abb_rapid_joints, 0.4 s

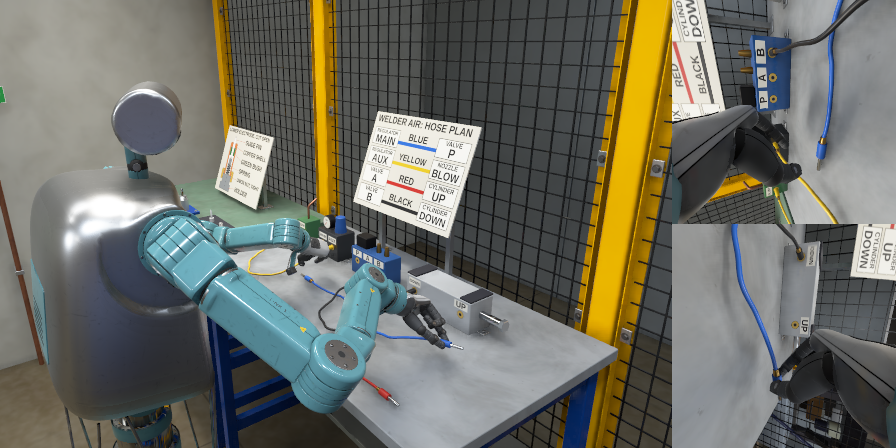R joints 41 53 -46 113 9 -72 10, 556 -361 913, 30 -64 -70, 91 42 0, 2, tips 15 35 124, 16 59 125, 7 45 63. L joints 53 17 -60 98 -9 -103 21, 557 170 911, 15 69 -71, -98 21 0, 17, tips 15 -25 124, 15 -69 125, 6 -44 74. Torso joints 301. Base. Camera -184 -1047 1534, 53 78 -34, 82 -57 -2
T_ROB_R: MoveAbsJ [41.0,53.1,-45.8,112.5,8.7,-71.8,10.1], vmax, fine, tool0;
T_ROB_R: g_MoveTo 1.8;
T_ROB_R: Set_thumb [14.8,35.5,124.2];
T_ROB_R: Set_index [15.6,59.5,125.5];
T_ROB_R: Set_middle [6.6,44.9,62.9];
T_ROB_L: MoveAbsJ [53.3,16.7,-60.5,98.0,-8.9,-102.9,20.8], vmax, fine, tool0;
T_ROB_L: g_MoveTo 16.8;
T_ROB_L: Set_thumb [15.0,-24.8,124.3];
T_ROB_L: Set_index [15.2,-69.3,125.3];
T_ROB_L: Set_middle [6.3,-43.8,74.1];
Set_torso [300.5];
Set_base [0.0,0.0,0.0];

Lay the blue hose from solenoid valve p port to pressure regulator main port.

T_ROB_R: MoveAbsJ [40.9,53.1,-45.8,112.5,8.7,-71.9,10.1], vmax, fine, tool0;
T_ROB_R: g_MoveTo 0.0;
T_ROB_R: Set_thumb [15.8,43.6,121.8];
T_ROB_R: Set_index [16.7,51.5,123.1];
T_ROB_R: Set_middle [6.6,45.0,62.9];
T_ROB_L: MoveAbsJ [52.4,16.7,-61.1,98.4,-9.5,-102.4,21.2], vmax, fine, tool0;
T_ROB_L: g_MoveTo 16.6;
T_ROB_L: Set_thumb [15.1,-25.7,124.3];
T_ROB_L: Set_index [15.2,-68.4,125.2];
